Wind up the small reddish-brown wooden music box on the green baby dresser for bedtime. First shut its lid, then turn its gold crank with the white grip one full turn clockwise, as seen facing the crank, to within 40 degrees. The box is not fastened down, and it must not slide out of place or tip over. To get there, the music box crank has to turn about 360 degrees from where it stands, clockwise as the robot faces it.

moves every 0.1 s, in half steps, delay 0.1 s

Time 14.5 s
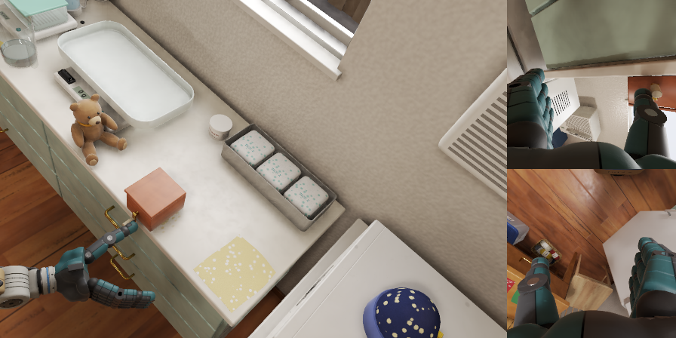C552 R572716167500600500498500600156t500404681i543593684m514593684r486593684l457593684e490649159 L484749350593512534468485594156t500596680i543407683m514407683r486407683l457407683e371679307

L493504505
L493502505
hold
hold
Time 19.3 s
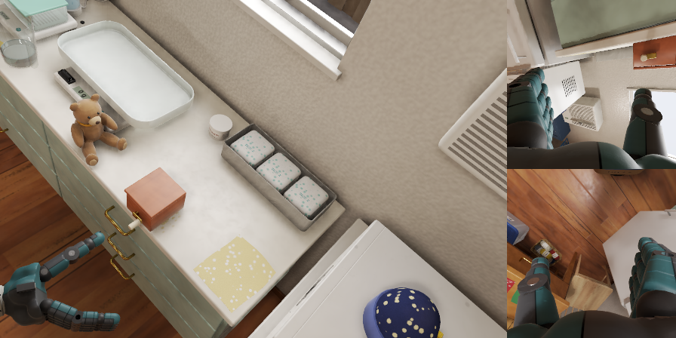C552 R572716167500600500498500600156t500404681i543593684m514593684r486593684l457593684e490649159 L468731331593512534468486594156t500597681i543407683m514407683r486407683l457407683e348667290

hold
hold
hold
hold
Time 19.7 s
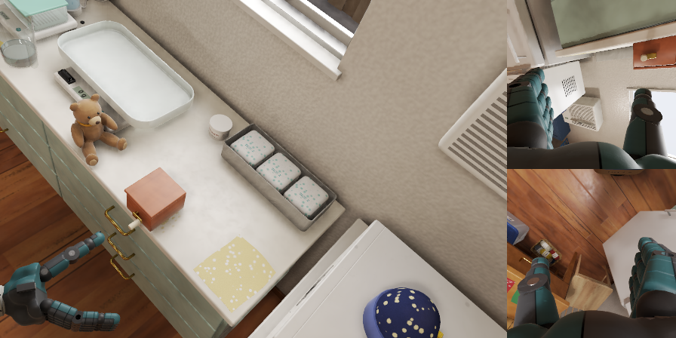C552 R572716167500600500498500600156t500404681i543593684m514593684r486593684l457593684e490649159 L468731331593512534468486594156t500597681i543407683m514407683r486407683l457407683e348667290

done
